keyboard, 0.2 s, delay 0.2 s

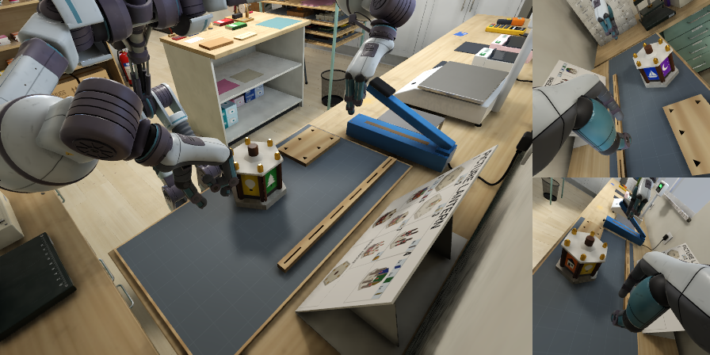R -134 398 411, 1 100 1, 85 -1 52, 16, tips 22 33 153, 23 84 155, 9 54 93. L 226 396 746, 0 100 0, 55 0 84, 15, tips 22 -33 153, 23 -83 154, 9 -54 93. Base. Camera 610, -4 66 75, 100 7 0

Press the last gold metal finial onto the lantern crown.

R> a14 s23 q1 x1 L> x1
